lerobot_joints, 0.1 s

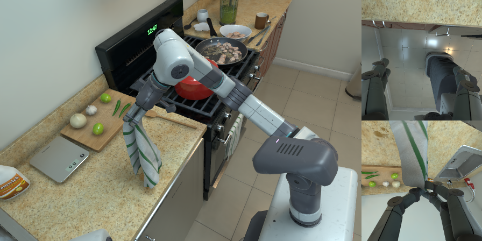R joints 119 17 -46 76 -108 102 127, 641 0 1241, 53 36 -77, -36 92 19, 0, tips 0 -2 146, 12 11 144, -12 6 149. L joints 157 73 -106 110 -64 115 -49, 430 332 1095, 0 0 -100, 0 -100 0, 126, tips 0 75 145, 12 -74 147, -12 -74 147. Torso joints 123. Camera 240 319 1732, 39 -56 -73, -86 -51 -6
{"right_j1.pos": 119.5, "right_j2.pos": 17.1, "right_j3.pos": -46.0, "right_j4.pos": 76.3, "right_j5.pos": -107.5, "right_j6.pos": 102.1, "right_j7.pos": 127.0, "right_grip.pos": 0, "right_thumb_x.pos": 0.0, "right_thumb_y.pos": -1.6, "right_thumb_z.pos": 145.5, "right_index_x.pos": 11.5, "right_index_y.pos": 10.9, "right_index_z.pos": 144.3, "right_middle_x.pos": -11.5, "right_middle_y.pos": 6.3, "right_middle_z.pos": 148.8, "left_j1.pos": 157.5, "left_j2.pos": 72.9, "left_j3.pos": -105.5, "left_j4.pos": 109.7, "left_j5.pos": -64.3, "left_j6.pos": 115.4, "left_j7.pos": -49.4, "left_grip.pos": 100, "left_thumb_x.pos": 0.0, "left_thumb_y.pos": 75.1, "left_thumb_z.pos": 145.4, "left_index_x.pos": 11.5, "left_index_y.pos": -74.0, "left_index_z.pos": 146.6, "left_middle_x.pos": -11.5, "left_middle_y.pos": -74.0, "left_middle_z.pos": 146.6, "t1.pos": 122.8}

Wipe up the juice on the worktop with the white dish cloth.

{"right_j1.pos": 114.6, "right_j2.pos": 19.3, "right_j3.pos": -48.1, "right_j4.pos": 80.9, "right_j5.pos": -106.1, "right_j6.pos": 101.3, "right_j7.pos": 128.1, "right_grip.pos": 0, "right_thumb_x.pos": 0.0, "right_thumb_y.pos": 10.6, "right_thumb_z.pos": 139.3, "right_index_x.pos": 11.5, "right_index_y.pos": 9.4, "right_index_z.pos": 143.9, "right_middle_x.pos": -11.5, "right_middle_y.pos": -9.8, "right_middle_z.pos": 141.7, "left_j1.pos": 157.6, "left_j2.pos": 73.0, "left_j3.pos": -105.4, "left_j4.pos": 109.7, "left_j5.pos": -64.3, "left_j6.pos": 115.5, "left_j7.pos": -49.4, "left_grip.pos": 100, "left_thumb_x.pos": 0.0, "left_thumb_y.pos": 75.1, "left_thumb_z.pos": 145.4, "left_index_x.pos": 11.5, "left_index_y.pos": -74.0, "left_index_z.pos": 146.6, "left_middle_x.pos": -11.5, "left_middle_y.pos": -74.0, "left_middle_z.pos": 146.6, "t1.pos": 122.1}
